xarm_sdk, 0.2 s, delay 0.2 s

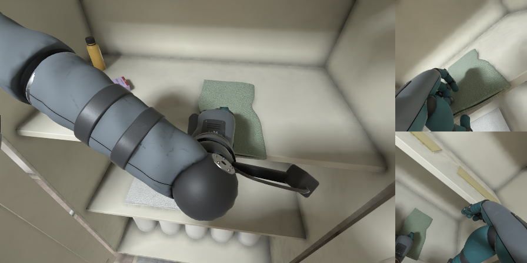R 292 -35 1314, 32 -8 -94, 94 -6 33, 96, tips 15 -12 123, 21 106 124, 4 106 125, -13 107 122, -28 104 102. L 410 2 953, 41 0 -91, -91 0 -41, 30, tips 16 -16 107, 16 -78 107, 6 -43 74, -10 -40 66, -21 -39 60. Camera 134 11 1262, 70 9 -71, 13 -99 0
right.set_servo_cartesian([291.6, -35.4, 1313.9, 160.8, 2.9, 85.1])
right.set_gripper_position(850)
right.move_thumb(14.9, -12.0, 123.1)
right.move_index(21.1, 105.6, 124.2)
right.move_middle(3.9, 106.3, 125.3)
right.move_ring(-12.5, 106.7, 121.6)
right.move_little(-28.2, 104.4, 102.2)
left.set_servo_cartesian([410.2, 2.3, 952.7, -156.0, 0.0, -89.9])
left.set_gripper_position(261)
left.move_thumb(16.1, -16.1, 106.9)
left.move_index(16.0, -77.6, 107.2)
left.move_middle(6.2, -43.5, 74.2)
left.move_ring(-9.7, -40.3, 65.8)
left.move_little(-21.2, -39.1, 59.6)

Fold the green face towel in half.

right.set_servo_cartesian([290.9, -35.6, 1314.2, 160.8, 3.0, 85.1])
left.set_servo_cartesian([410.8, 2.3, 962.0, -156.0, 0.0, -89.9])
left.set_gripper_position(265)
left.move_thumb(16.0, -16.0, 106.7)
left.move_index(15.6, -77.7, 107.2)
left.move_middle(6.2, -43.5, 74.3)
left.move_ring(-9.8, -40.5, 66.4)
left.move_little(-20.4, -39.1, 59.2)
